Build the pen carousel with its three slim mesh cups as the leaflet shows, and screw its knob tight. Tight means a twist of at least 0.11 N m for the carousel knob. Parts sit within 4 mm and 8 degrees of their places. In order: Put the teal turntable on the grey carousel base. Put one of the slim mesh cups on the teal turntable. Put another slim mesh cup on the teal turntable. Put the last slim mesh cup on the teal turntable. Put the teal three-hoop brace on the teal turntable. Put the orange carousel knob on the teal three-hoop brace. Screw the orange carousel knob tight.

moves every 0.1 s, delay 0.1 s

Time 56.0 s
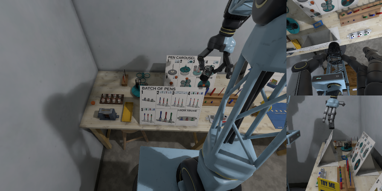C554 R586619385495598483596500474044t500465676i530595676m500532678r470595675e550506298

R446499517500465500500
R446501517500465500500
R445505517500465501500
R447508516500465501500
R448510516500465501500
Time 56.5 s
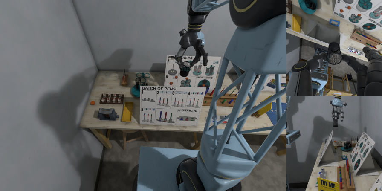C554 R555620395508598483590500543044t500465676i530595676m500532678r470595675e542508300

R448511516500465501500
R449513515500465501500
R450515513501465500500e482505508
R450519513501465500500
R450522514501465500500
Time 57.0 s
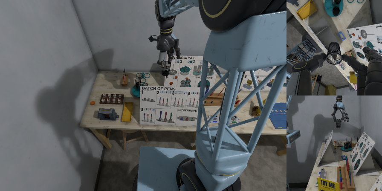C554 R531627402516598490551500586044t500465676i530595676m500532678r470595675e535510304

R451524515500465501500
R452525516500465501500
R452526517501466501500
R453528517501468501500
R456531515501469501500
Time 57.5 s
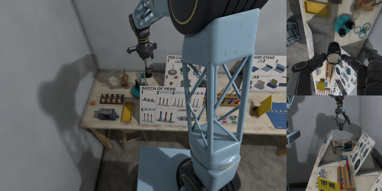C554 R506640410518598501490501599044t500465676i530595676m500532678r470595675e527515313

R460536512501470501500
R465542509501472501500
R472547508501473501500
R481553506501475501500
R489556503501479501500
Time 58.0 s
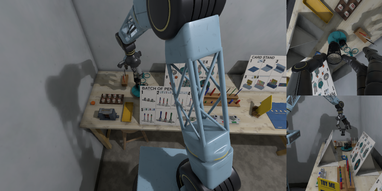C554 R486661416515598510441501581044t500465676i530595676m500532678r470595675e519524324

R495557501501487501500
R497555500501494501500
R499549500
R501538500
R503522500
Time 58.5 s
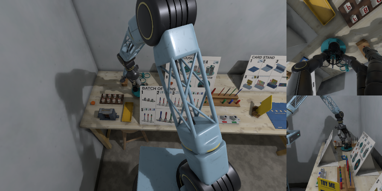C554 R483689417513598512428501569044t500465676i530595676m500532678r470595675e513536337

R503510500
R502503500
R501501500500500500500
hold
hold
R501500499
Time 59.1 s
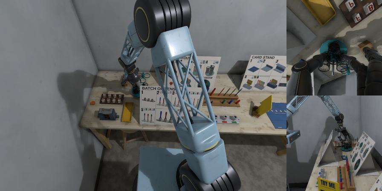C554 R484694417512598513428500569044t500465676i530595676m500532678r470595675e511539340

R502502498
R502504498
R502505499
R501506499
R501506499
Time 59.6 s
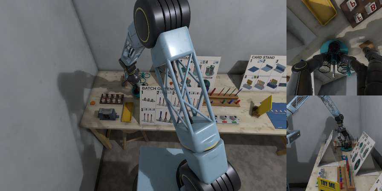C554 R485696416512598513428500569044t500465676i530595676m500532678r470595675e511540340

R500506499
R501505500
R500500500
hold
hold
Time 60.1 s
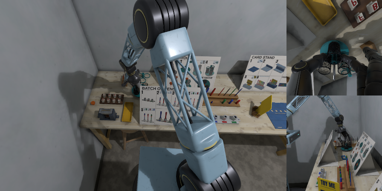C554 R485697416512598513428500569044t500465676i530595676m500532678r470595675e510540341

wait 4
R500501500
R501503500
R501504500
R501505500
R500500499
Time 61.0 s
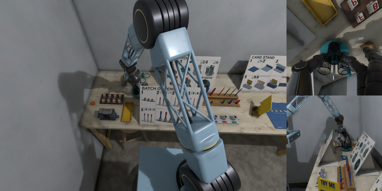C554 R485697416512598513428500569044t500465676i530595676m500532678r470595675e510541341

R500498499
hold
hold
hold
hold
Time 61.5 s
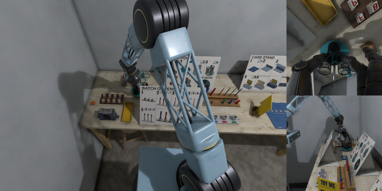C554 R485697416512598513428500569044t500465676i530595676m500532678r470595675e510540341

R500498500
R500498500
R500498501
R500499503
hold
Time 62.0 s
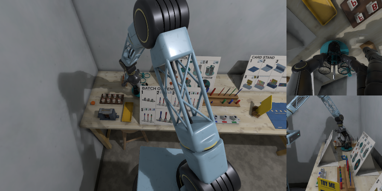C554 R485696417512598513428500569044t500465676i530595676m500532678r470595675e510540341

hold
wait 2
R500501500
R500503500
R500504499
R500504499
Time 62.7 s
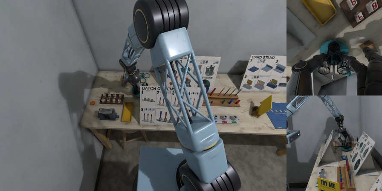C554 R485697417512598513428500569044t500465676i530595676m500532678r470595675e510541341

R500504500
R500504501
R500503501
hold
hold
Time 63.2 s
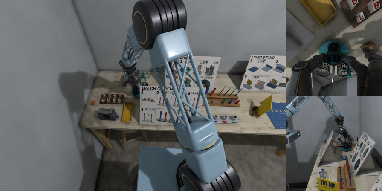C554 R484699417512598513428500569043t500465676i530595676m500532678r470595675e509542342

R500502500t500504499m500495499
Rt500501500m500500501
Rt500499500m500501500
hold
Rt500498500m500501499
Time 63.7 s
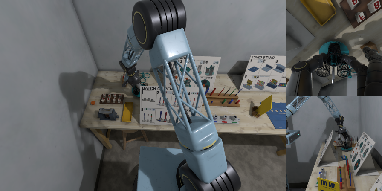C554 R484699417512598513428500569046t500464676i530595676m500534678r470595675e509542342

Ri500502499m500501500r500502499
Rt500494500i500504498m500505500r500504498
Ri500516492m500505500r500516492
Rt500496500i500520489r500520489
R501499500t500502500i500524484m500498500r500524484
R501491499t500505500m500495500
R501481499
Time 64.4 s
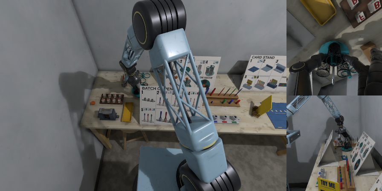C554 R485699417512598513428500569056t500459676i530616664m500538678r470616664e509542342

R500466500500498500500t500505500m500495500
R501457501500495500500t500502500
R503456508500489500500t500505499i500498502m500492498r500498502
R507463516499483500500t500502500i500500499m500499500r500500499
R510476530498478500500t500503500i500499500m500497500r500499500
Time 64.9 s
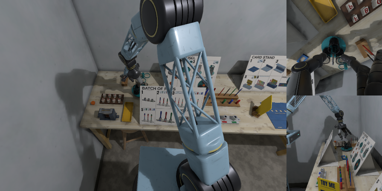C554 R485682418511598514422500563042t500465676i530624657m500531678r470624657e516533336

R512489540498475500500t500500501i500502498m500503501r500502498
R513503546499472501500i500503497r500503497
R513511548499469501500t500499500i500503497r500503497
R514514549499468501500i500505496r500505496
R514514550499468501500i500503497r500503497
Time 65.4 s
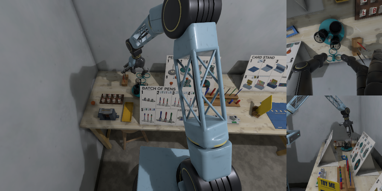C554 R490678438504599515402501520041t500467676i530620661m500531678r470620661e531539347

R513516550499469501500
R512518549499470500500i500505496r500505496
R510523543500475500500i500503497r500503497
R508526534500480501500
R505528520500487501500i500505496r500505496
